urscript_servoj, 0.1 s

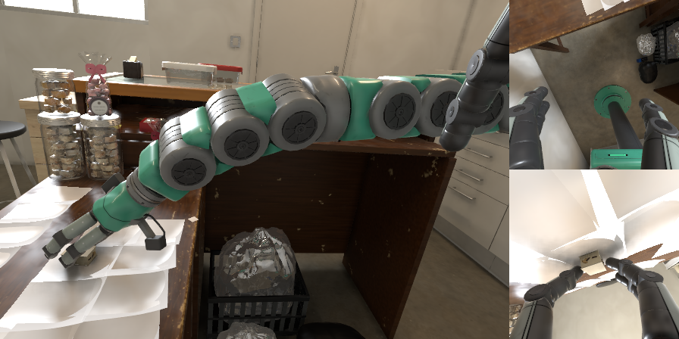R joints -6 32 -10 0 -19 14 -48, 996 86 24, 69 11 -72, 6 98 20, 39, tips 0 -25 147, 12 25 148, -12 39 146. L joints 4 7 1 21 -2 25 82, 574 261 287, 0 0 -100, -6 -100 0, 126, tips 0 75 145, 12 -74 147, -12 -74 147. Camera 682 420 323, 14 -93 -35, -98 -18 9
servoj([-0.1048, 0.5523, -0.1708, 0.0021, -0.3282, 0.2521, -0.8368]) # right
rq_move(176) # right
set_thumb([0.000, -0.025, 0.147]) # right
set_index([0.012, 0.025, 0.148]) # right
set_middle([-0.012, 0.039, 0.146]) # right
servoj([0.0716, 0.1182, 0.0162, 0.3658, -0.0315, 0.4411, 1.4344]) # left
rq_move(0) # left
set_thumb([0.000, 0.075, 0.145]) # left
set_index([0.012, -0.074, 0.147]) # left
set_middle([-0.012, -0.074, 0.147]) # left

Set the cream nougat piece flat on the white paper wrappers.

rq_move(162) # right
set_thumb([0.000, -0.030, 0.146]) # right
set_index([0.012, 0.029, 0.147]) # right
set_middle([-0.012, 0.038, 0.146]) # right
